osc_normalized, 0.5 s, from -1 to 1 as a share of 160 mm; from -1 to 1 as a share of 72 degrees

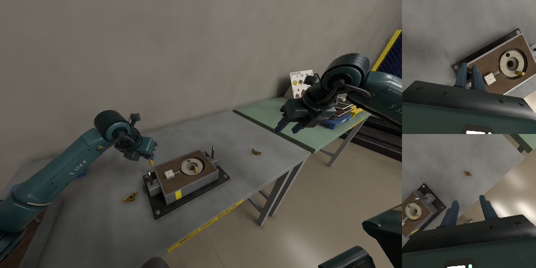R 403 -413 242, 42 -12 -90, -29 -96 -1, 48. L 531 54 130, 41 -21 -89, -46 -89 0, 12. Base. Camera 115 -25 477, 80 -24 -55, -28 -96 0

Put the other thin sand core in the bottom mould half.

[0.000, 0.000, 0.000, 0.000, 0.000, 0.000, 0.13, -0.015, -0.717, -0.004, -0.004, 0.004, -0.121, 0.86, 0.000, 0.000, 0.000]
